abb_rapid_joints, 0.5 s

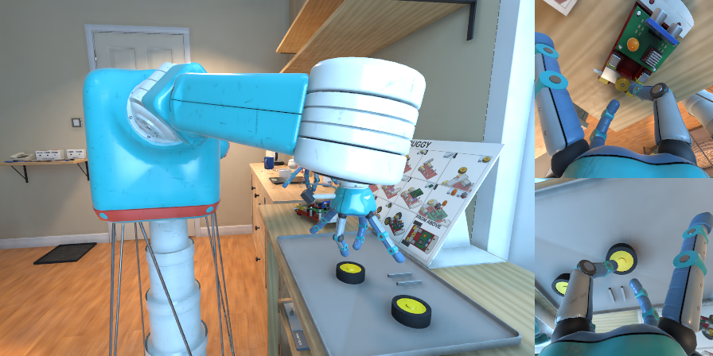R joints 50 73 -55 125 79 -86 35, 365 -305 876, 1 1 -100, 89 45 1, 28, tips 0 -20 123, 94 0 110, 0 21 123, -95 0 110. L joints 82 37 -74 93 -93 87 -20, 464 100 911, 0 0 -100, -3 -100 0, 22, tips 0 18 123, 96 0 109, 0 -18 123, -96 0 109. Torso joints 429. Base. Camera 63 -761 1111, 27 95 -17, 96 -27 -1
T_ROB_R: MoveAbsJ [50.4,72.9,-55.4,125.4,79.4,-85.6,35.3], vmax, fine, tool0;
T_ROB_R: g_MoveTo 27.5;
T_ROB_R: Set_thumb [0.0,-20.3,123.0];
T_ROB_R: Set_index [94.1,0.0,110.5];
T_ROB_R: Set_middle [0.0,20.6,122.9];
T_ROB_R: Set_ring [-94.8,0.0,109.8];
T_ROB_L: MoveAbsJ [82.0,37.0,-74.2,93.1,-93.2,86.7,-19.6], vmax, fine, tool0;
T_ROB_L: g_MoveTo 22.4;
T_ROB_L: Set_thumb [0.0,17.6,122.6];
T_ROB_L: Set_index [96.0,0.0,108.6];
T_ROB_L: Set_middle [0.0,-18.2,123.0];
T_ROB_L: Set_ring [-95.8,0.0,108.7];
Set_torso [429.4];
Set_base [0.0,0.0,0.0];

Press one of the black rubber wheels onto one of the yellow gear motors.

T_ROB_R: MoveAbsJ [50.4,72.9,-55.5,125.2,79.3,-85.9,35.7], vmax, fine, tool0;
T_ROB_R: g_MoveTo 27.3;
T_ROB_R: Set_thumb [0.0,-19.5,123.0];
T_ROB_R: Set_index [97.2,0.0,107.3];
T_ROB_R: Set_middle [0.0,21.2,123.0];
T_ROB_R: Set_ring [-96.9,0.0,107.8];
T_ROB_L: MoveAbsJ [81.9,37.2,-74.2,93.3,-93.2,86.6,-19.8], vmax, fine, tool0;
T_ROB_L: g_MoveTo 41.0;
T_ROB_L: Set_thumb [0.0,34.2,127.7];
T_ROB_L: Set_index [89.5,0.0,114.1];
T_ROB_L: Set_middle [0.0,-34.7,127.5];
T_ROB_L: Set_ring [-89.3,0.0,114.2];
